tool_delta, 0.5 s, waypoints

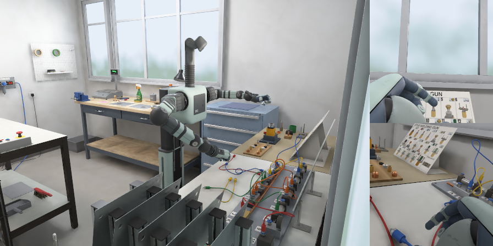R 224 574 1381, 18 79 58, 98 -14 -11, 16, tips 12 19 104, 13 59 105, 6 36 63, -8 34 56. L 573 316 1776, 4 41 -91, -88 45 16, 16, tips 13 -19 104, 13 -60 105, 5 -36 62, -8 -33 56. Base. Camera 632, 0 25 97, 100 1 0

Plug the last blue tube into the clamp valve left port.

R491497514492510533501t500500500i500500500m500500500r500500500 L500500500500500500501t500500500i500500500m500500500r500500500 B500500500
